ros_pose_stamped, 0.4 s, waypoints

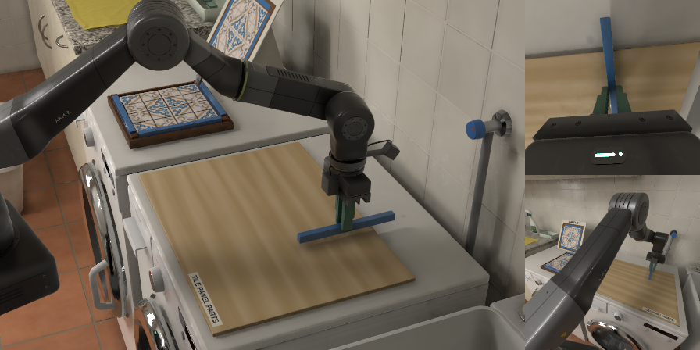R 661 -374 47, 0 0 -100, -26 -97 0, 14. Base. Camera -176 -1273 928, 49 69 -54, 81 -59 -1
pose: {position: {x: 0.6614, y: -0.3739, z: 0.0467}, orientation: {x: -0.991, y: 0.132, z: 0.000, w: 0.001}}
gripper: {position: 0.0139}
base: {forward: 0.0000, left: 0.0000, turn_left: 0.000}

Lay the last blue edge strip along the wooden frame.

pose: {position: {x: 0.6620, y: -0.3044, z: 0.0862}, orientation: {x: -0.991, y: 0.132, z: -0.001, w: 0.001}}
gripper: {position: 0.0000}
